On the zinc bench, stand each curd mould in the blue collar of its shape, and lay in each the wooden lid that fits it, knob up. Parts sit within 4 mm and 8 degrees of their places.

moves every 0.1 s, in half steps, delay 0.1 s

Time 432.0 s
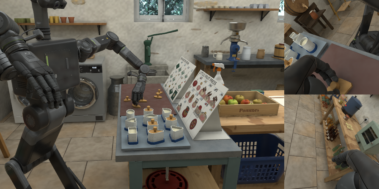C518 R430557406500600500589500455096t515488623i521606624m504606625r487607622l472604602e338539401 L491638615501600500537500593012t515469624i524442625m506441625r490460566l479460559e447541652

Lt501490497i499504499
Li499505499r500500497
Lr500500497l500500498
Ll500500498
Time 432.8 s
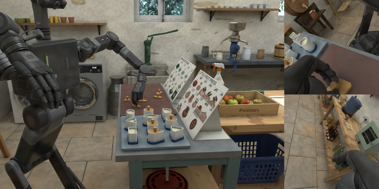C518 R430557406500600500589500455096t515488623i521606624m504606625r487607622l472604602e338539401 L492636616501600500537500593010t515467624i524442626m506442625r490460560l479459554e447540653

L500454498
L501452498t502492498r500499498l500499498
L501458498
L501474498
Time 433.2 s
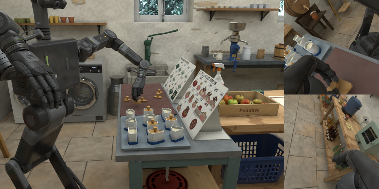C518 R430557406500600500589500455096t515488623i521606624m504606625r487607622l472604602e338539401 L491628615501600500537500593010t515467624i524442626m506442625r490459557l478458552e443536654

Lr499499499
hold
hold
hold
L504484484500496502500
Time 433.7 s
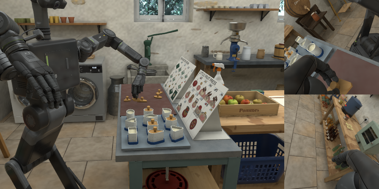C518 R430557406500600500589500455096t515488623i521606624m504606625r487607622l472604602e338539401 L491626615501600500537500593010t515467624i524442626m506442625r490458556l478458551e442536654

L509466469500492502500
L516448449500486500500
L520442431500480500500
L525444411498474500500
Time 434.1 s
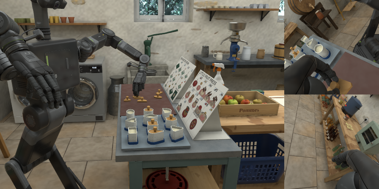C518 R430557406500600500589500455096t515488623i521606624m504606625r487607622l472604602e338539401 L494617606500600500528500596010t515467624i524442626m506442625r490458556l478458551e441535654

L528454400499472502500
L532472391499470502500
L534488388499470502500
L533498386496468501500t500490497i499506498m500504498r500499500
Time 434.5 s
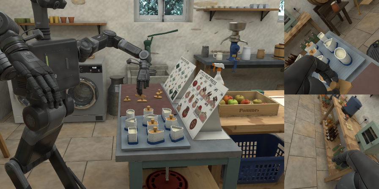C518 R430557406500600500589500455096t515488623i521606624m504606625r487607622l472604602e338539401 L500611585499600499508501600010t515467624i524442626m506442625r490458556l478458551e447539652

L533500384496466501500t501489496i498507497m499505498
L533500384496466501500t501487496
L531500387496468501500
L530506391498470500500m500505498
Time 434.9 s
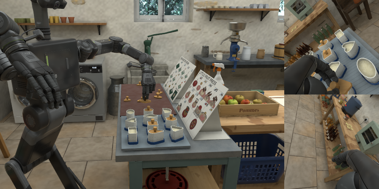C518 R430557406500600500589500455096t515488623i521606624m504606625r487607622l472604602e338539401 L507611559498600496483503598009t515466624i523442625m505442624r490457556l478458551e459550647

L528512400498472500500i499508498
L524520416500476500500
L519526437500480498500
L512534464
